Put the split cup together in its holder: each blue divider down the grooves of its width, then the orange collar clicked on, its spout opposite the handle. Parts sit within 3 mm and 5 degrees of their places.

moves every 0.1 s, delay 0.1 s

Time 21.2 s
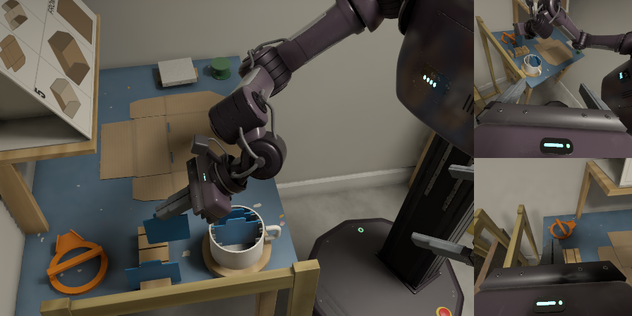C549 R470675365418556485482500598002e517662448 L572639346441553560556473579110e684633311

R548499505500502501500e534535499
R551503506e524524508
R549508506e515515512
R540512506e510510510
R532513505e504505509
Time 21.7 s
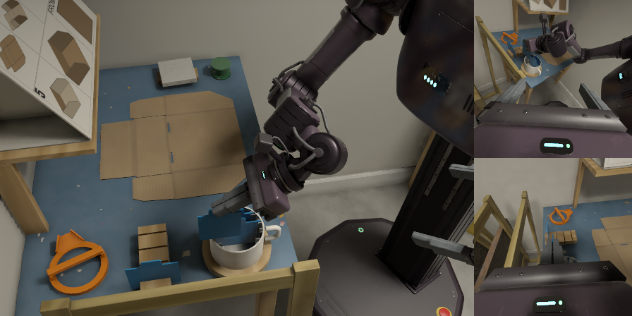C549 R494677368418555486483500599002e533679450 L572639346441553560556473579110e684633311

R520509504e500501507
hold
hold
hold
R501505501
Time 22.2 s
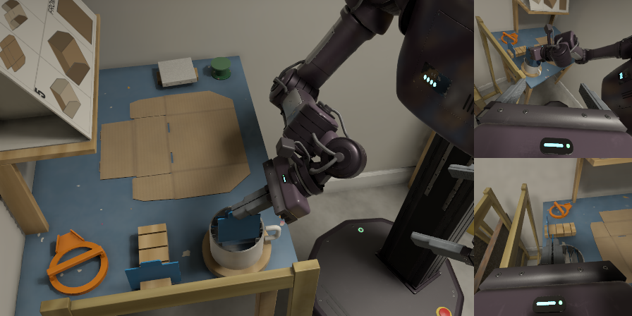C549 R501680369418555486484500599002e534681453 L572639346441553560556473579110e684633311

R501512501
R501516501
R500520501
R500526502
R500530502
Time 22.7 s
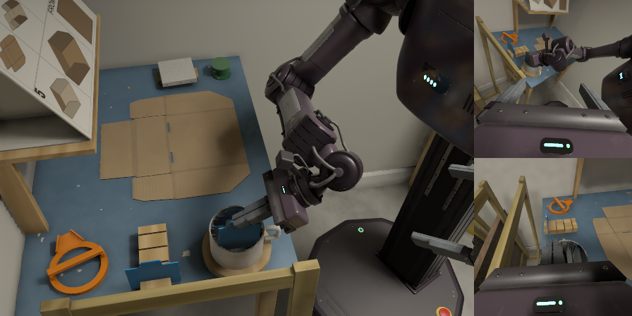C549 R501689369418555486484500599002e532679455 L572639346441553560556473579110e684633311

R501529501
R501524501
R501517501
R500510502
R500505502
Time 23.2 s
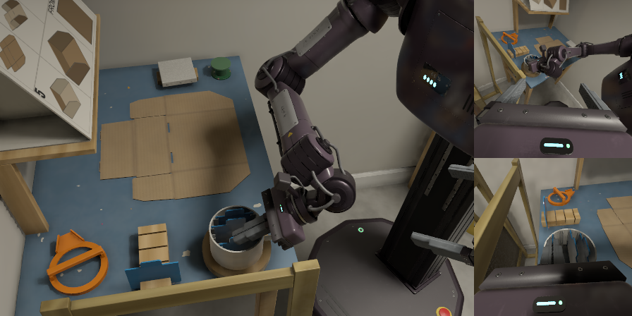C549 R501702369418555486484500599002e526675456 L572639346441553560556473579110e684633311

hold
hold
hold
R500501501500500500515
R501501501500500500507
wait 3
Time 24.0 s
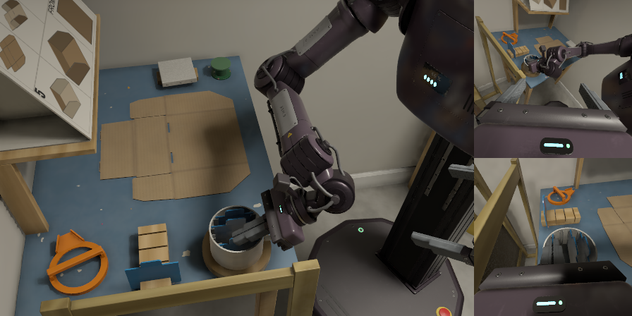C549 R501702369418555486484500599002e526674456 L572639346441553560556473579110e684633311

hold
hold
hold
R500493501
R499482501
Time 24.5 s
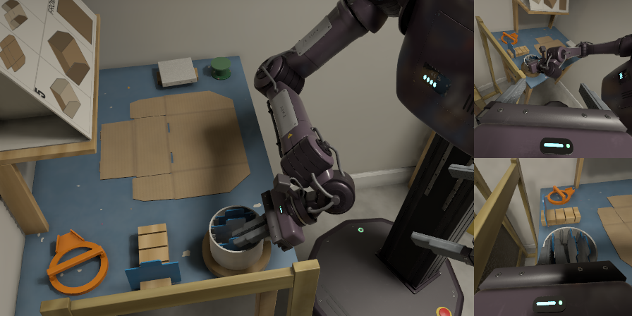C549 R501703369418555486484500599007e526674456 L572639346441553560556473579110e684633311

R492478498
R479483494
R466491491500499500500
R459498488
R456501487
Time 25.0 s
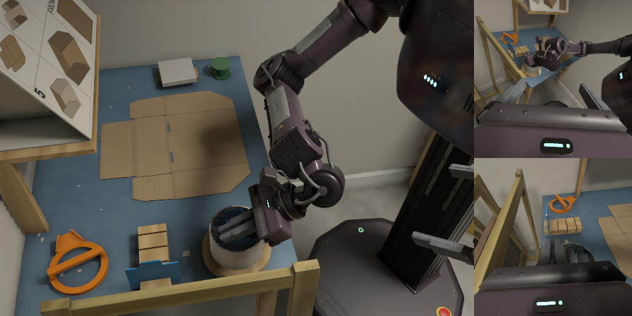C549 R493695366418555486483500599007e524672454 L572639346441553560556473579110e684633311

R456501486
R461501489499499499500
R469500492
R480499495
R492499499
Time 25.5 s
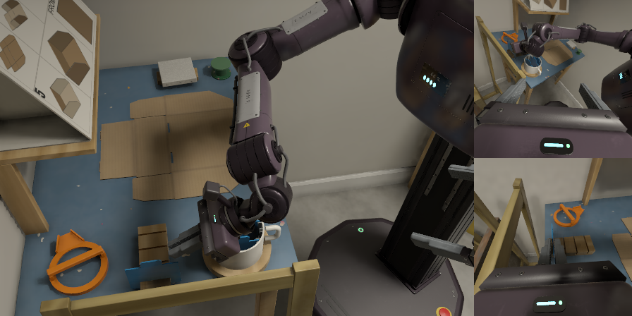C549 R470696358418556485482500598007e511652449 L572639346441553560556473579110e684633311

R499500501
hold
hold
R492504500500500500509
R484508498
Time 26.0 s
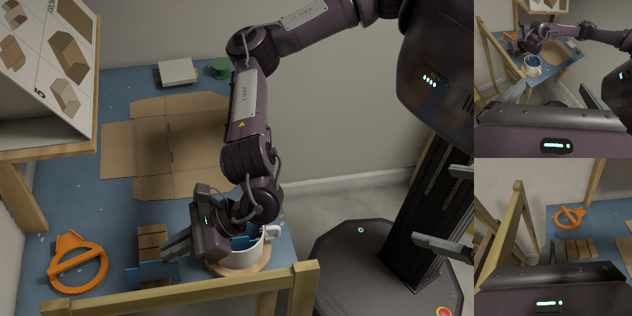C549 R468696357419556485482500598007e510650449 L572639346441553560556473579110e684633311

R484509498
R488510499
R491510500
R493509501
R497506501
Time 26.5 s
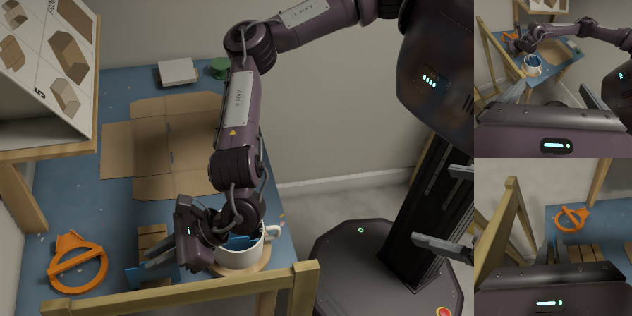C549 R460702356418556485482500598016e509645447 L572639346441553560556473579110e684633311

hold
R500499501
hold
R500499502500500500484
hold
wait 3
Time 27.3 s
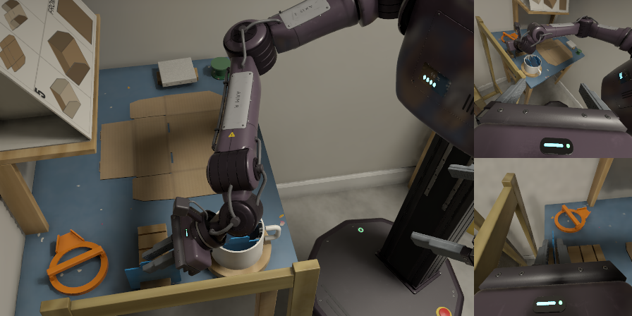C549 R459703356418556485482500598016e509645446 L572639346441553560556473579110e684633311

hold
R501497501
R501488501
R500477502
R500469502
